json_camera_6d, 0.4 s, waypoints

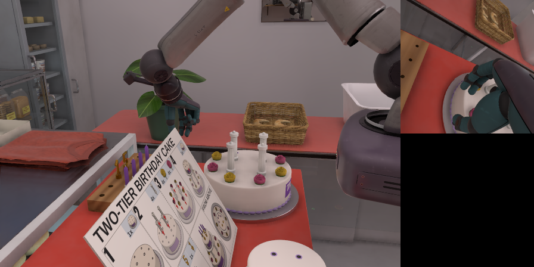R -58 3 980, 2 94 35, 44 -32 84, 40, tips 15 19 124, 24 74 126, 6 74 125, -10 40 66, -22 39 60. Base. Camera 539, -2 -94 -35
{"arm": {"position": [-0.058, 0.003, 0.980], "rotation": [-0.895, -0.135, 0.424, 0.445, -0.318, 0.837], "gripper": 0.040, "thumb": [0.015, 0.019, 0.124], "index": [0.024, 0.074, 0.126], "middle": [0.006, 0.074, 0.125], "ring": [-0.010, 0.040, 0.066], "little": [-0.022, 0.039, 0.060]}, "base": [0.000, 0.000, 0.000]}

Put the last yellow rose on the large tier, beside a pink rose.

{"arm": {"position": [-0.160, 0.080, 0.996], "rotation": [-0.795, -0.197, 0.574, 0.607, -0.283, 0.743], "gripper": 0.040, "thumb": [0.015, 0.019, 0.125], "index": [0.024, 0.074, 0.125], "middle": [0.006, 0.075, 0.125], "ring": [-0.010, 0.040, 0.066], "little": [-0.021, 0.039, 0.059]}, "base": [0.000, 0.000, 0.000]}
